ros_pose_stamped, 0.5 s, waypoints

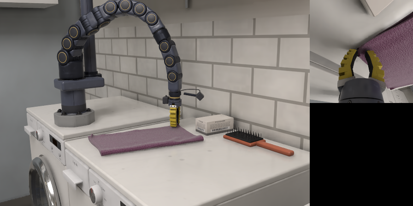R 341 272 30, 0 0 -100, 62 -78 0, 20. Camera 1329 -448 353, -83 53 -20, 54 84 -2
pose: {position: {x: 0.3406, y: 0.2718, z: 0.0301}, orientation: {x: 0.944, y: 0.331, z: -0.003, w: 0.001}}
gripper: {position: 0.0202}

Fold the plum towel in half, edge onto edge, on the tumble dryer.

pose: {position: {x: 0.3238, y: 0.2933, z: 0.0307}, orientation: {x: 0.944, y: 0.331, z: -0.002, w: 0.001}}
gripper: {position: 0.0185}
